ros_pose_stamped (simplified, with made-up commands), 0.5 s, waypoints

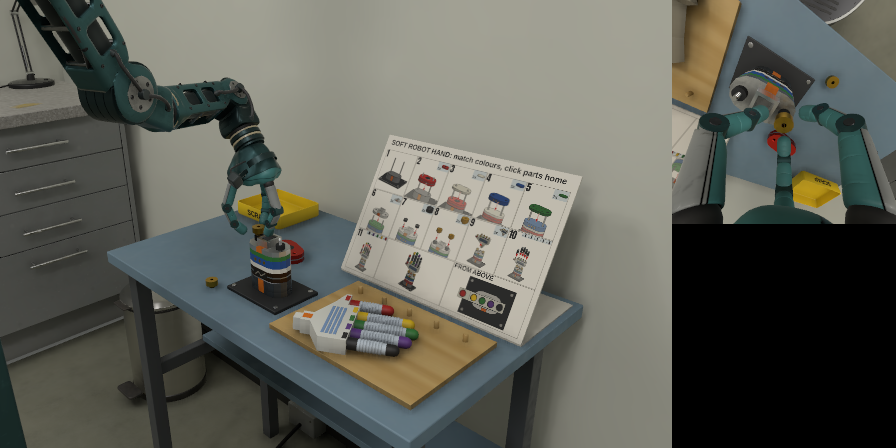R 486 -32 135, 1 0 -100, 21 98 0, 42, tips 0 -29 153, 25 15 153, -26 15 153. Base. Camera -374 -760 590, 78 50 -38, 54 -84 -1
pose: {position: {x: 0.4858, y: -0.0320, z: 0.1349}, orientation: {x: 0.103, y: 0.995, z: -0.001, w: 0.005}}
gripper: {position: 0.0423}
thumb: {thumb_x: 0.0000, thumb_y: -0.0294, thumb_z: 0.1527}
index: {index_x: 0.0252, index_y: 0.0146, index_z: 0.1526}
middle: {middle_x: -0.0258, middle_y: 0.0149, middle_z: 0.1528}
base: {forward: 0.0000, left: 0.0000, turn_left: 0.000}

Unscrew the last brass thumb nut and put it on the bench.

pose: {position: {x: 0.4856, y: -0.0318, z: 0.1350}, orientation: {x: 0.622, y: 0.783, z: 0.001, w: 0.001}}
gripper: {position: 0.0428}
index: {index_x: 0.0251, index_y: 0.0138, index_z: 0.1517}
middle: {middle_x: -0.0257, middle_y: 0.0149, middle_z: 0.1529}
